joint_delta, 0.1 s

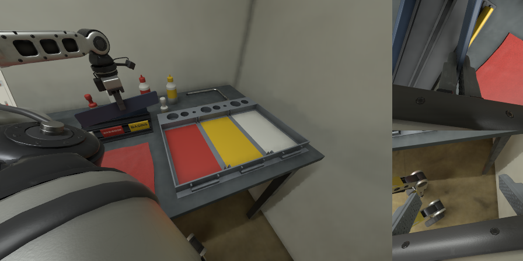R joints 83 66 -55 123 109 -82 -9, 378 -172 1046, 20 51 -84, 93 -36 0, 110. L joints 54 117 -58 102 104 -85 -23, 241 570 953, 1 0 -100, -21 -98 0, 5. Torso joints 347. Base. Head 42 42. Camera 102 56 1227, 55 50 -67, 67 -74 0

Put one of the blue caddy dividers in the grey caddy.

L479473553542498479661495 B500500500
